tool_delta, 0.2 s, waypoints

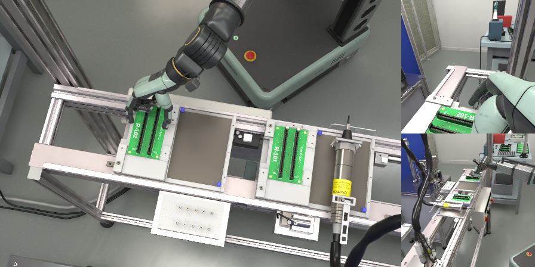R -134 1053 365, -10 82 -57, -98 1 18, 42, tips 15 9 124, 15 89 125, 6 43 74, -10 40 67. Camera 1985, -1 95 30, 100 1 0

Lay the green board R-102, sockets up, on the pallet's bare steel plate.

R495503519500500500492t500504500i500490500m500500500r500500500
